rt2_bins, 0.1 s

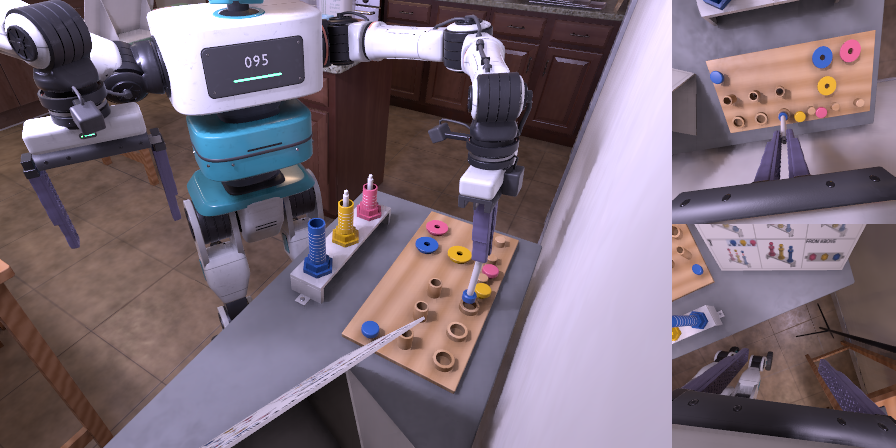R 393 -299 247, 0 0 -100, 0 -100 0, 128. L 612 209 156, 13 7 -99, -49 87 0, 11. Base. Camera 960 -245 626, -69 36 -62, 46 89 0

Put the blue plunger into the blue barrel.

0 128 128 128 128 128 128 0 118 118 137 128 128 128 255 128 128 128
